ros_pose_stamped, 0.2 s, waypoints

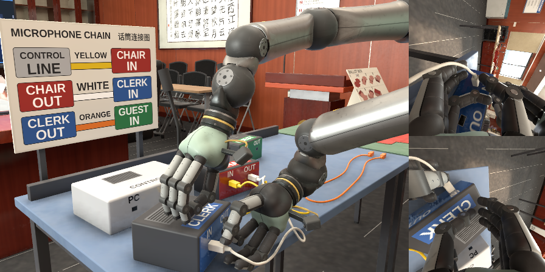R 793 -8 876, 45 23 -86, 77 38 51, 3, tips 0 -11 144, 23 10 147, 0 10 147, -23 10 147. L 726 32 826, 85 41 -32, 29 14 95, 20, tips 0 12 141, 23 -26 146, 0 -25 148, -23 19 112. Base. Camera 917 548 1135, -27 -94 -22, -96 28 0
right_pose: {position: {x: 0.7934, y: -0.0081, z: 0.8762}, orientation: {x: 0.510, y: 0.819, z: 0.223, w: 0.137}}
right_gripper: {position: 0.0032}
right_thumb: {thumb_x: 0.0000, thumb_y: -0.0109, thumb_z: 0.1445}
right_index: {index_x: 0.0230, index_y: 0.0099, index_z: 0.1468}
right_middle: {middle_x: 0.0000, middle_y: 0.0100, middle_z: 0.1468}
right_ring: {ring_x: -0.0230, ring_y: 0.0099, ring_z: 0.1468}
left_pose: {position: {x: 0.7257, y: 0.0324, z: 0.8261}, orientation: {x: 0.432, y: 0.689, z: 0.493, w: 0.308}}
left_gripper: {position: 0.0198}
left_thumb: {thumb_x: 0.0000, thumb_y: 0.0123, thumb_z: 0.1413}
left_index: {index_x: 0.0230, index_y: -0.0261, index_z: 0.1464}
left_middle: {middle_x: 0.0000, middle_y: -0.0252, middle_z: 0.1484}
left_ring: {ring_x: -0.0230, ring_y: 0.0193, ring_z: 0.1122}
base: {forward: 0.0000, left: 0.0000, turn_left: 0.000}

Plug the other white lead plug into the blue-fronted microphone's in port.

right_pose: {position: {x: 0.7922, y: -0.0092, z: 0.8698}, orientation: {x: 0.510, y: 0.820, z: 0.221, w: 0.135}}
right_gripper: {position: 0.0137}
right_thumb: {thumb_x: 0.0000, thumb_y: -0.0218, thumb_z: 0.1483}
right_index: {index_x: 0.0230, index_y: 0.0102, index_z: 0.1469}
right_middle: {middle_x: 0.0000, middle_y: 0.0102, middle_z: 0.1469}
right_ring: {ring_x: -0.0230, ring_y: 0.0102, ring_z: 0.1469}
left_pose: {position: {x: 0.7264, y: 0.0328, z: 0.8260}, orientation: {x: 0.433, y: 0.689, z: 0.493, w: 0.308}}
left_gripper: {position: 0.0307}
left_thumb: {thumb_x: 0.0000, thumb_y: 0.0103, thumb_z: 0.1433}
left_index: {index_x: 0.0230, index_y: -0.0266, index_z: 0.1463}
left_middle: {middle_x: 0.0000, middle_y: -0.0372, middle_z: 0.1484}
left_ring: {ring_x: -0.0230, ring_y: 0.0190, ring_z: 0.1119}
base: {forward: 0.0000, left: 0.0001, turn_left: 0.000}
